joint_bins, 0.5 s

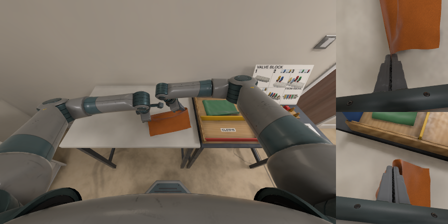R joints 76 12 -99 94 56 -107 -17, 622 -100 91, 26 -49 -83, -96 -21 -17, 2. L joints 64 33 -84 122 46 -98 8, 556 137 91, 35 9 -93, -90 -22 -36, 2. Torso joints 796. Base. Head 0 52. Camera 132 1 685, 61 0 -79, 0 -100 0

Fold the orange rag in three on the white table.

131 126 123 126 132 130 129 0 128 128 128 128 128 128 128 0 129 128 128 128 128 128
